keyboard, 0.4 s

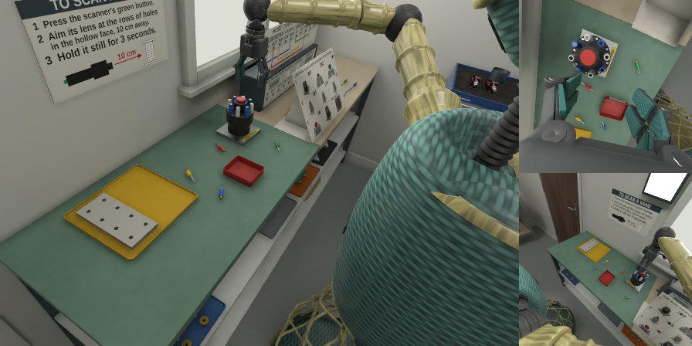R 18 468 1027, 0 100 1, 88 0 -47, 80. Camera 743, 7 66 75, 99 -10 0

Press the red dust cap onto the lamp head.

> d20 r11 s34
